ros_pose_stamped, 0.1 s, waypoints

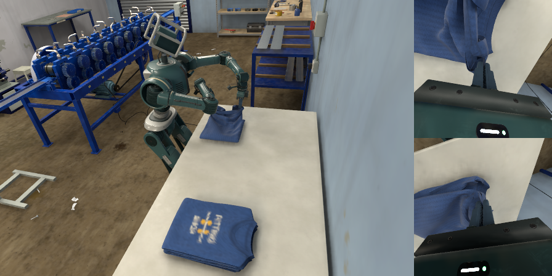R 273 151 906, 33 22 -92, 1 97 23, 4. L 459 164 917, -8 -1 -100, 0 100 -1, 3. Base. Camera 732 -1441 1817, -26 77 -58, 96 27 -7
right_pose: {position: {x: 0.2731, y: 0.1507, z: 0.9058}, orientation: {x: 0.023, y: 0.979, z: 0.116, w: 0.168}}
right_gripper: {position: 0.0036}
left_pose: {position: {x: 0.4591, y: 0.1645, z: 0.9173}, orientation: {x: -0.002, y: -0.999, z: 0.007, w: 0.042}}
left_gripper: {position: 0.0028}
base: {forward: 0.0000, left: 0.0000, turn_left: 0.000}

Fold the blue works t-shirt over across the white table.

right_pose: {position: {x: 0.2735, y: 0.1729, z: 0.8839}, orientation: {x: 0.023, y: 0.978, z: 0.123, w: 0.168}}
right_gripper: {position: 0.0000}
left_pose: {position: {x: 0.4608, y: 0.1937, z: 0.8926}, orientation: {x: -0.001, y: -0.999, z: 0.008, w: 0.039}}
left_gripper: {position: 0.0000}
base: {forward: 0.0000, left: -0.0007, turn_left: 0.000}
